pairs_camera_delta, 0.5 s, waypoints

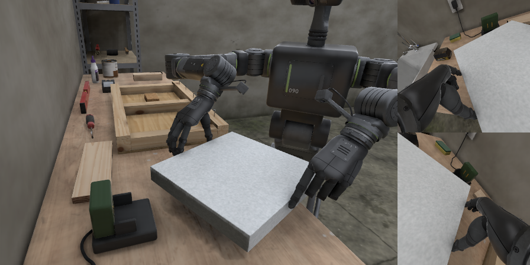R -12 39 719, -1 92 39, -76 25 -61, 96, tips 15 -12 123, 22 106 124, 4 106 125, -13 107 122, -28 104 102. L 229 125 545, -21 80 56, 72 -27 65, 72, tips 15 12 122, 16 -106 124, 6 -44 74, -10 -40 67, -21 -39 60. Camera 426, 3 -91 -41

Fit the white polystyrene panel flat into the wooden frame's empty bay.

R: position x=+2 y=-2 z=-3 rotation rx=-0.1 ry=-0.1 rz=-0.1 thumb thumb_x=+6 thumb_y=-1 thumb_z=-1 index index_x=+1 index_y=-5 index_z=+1 | L: position x=-3 y=-3 z=+1 rotation rx=+0.3 ry=+0.1 rz=+0.2 grip=-15 thumb thumb_x=+8 thumb_y=-3 thumb_z=+1 index index_x=+1 index_y=+3 index_z=+1 middle middle_x=+0 middle_y=+0 middle_z=+0 little little_x=+0 little_y=-1 little_z=+0
